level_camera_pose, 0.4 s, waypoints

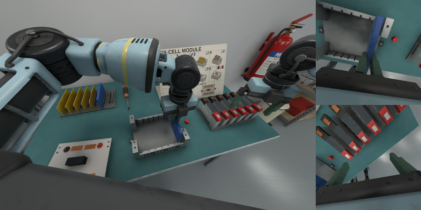R 355 312 263, 0 100 -1, 96 0 -27, 110. L 67 352 240, 0 100 -1, 97 1 25, 11. Base. Head 9 48. Camera 474, 0 74 67, 100 0 0
R589578316500600499596500473110 L517588310500600499597501525011 B500500500 E500500

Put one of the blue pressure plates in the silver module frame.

L518589310500600499597501525000
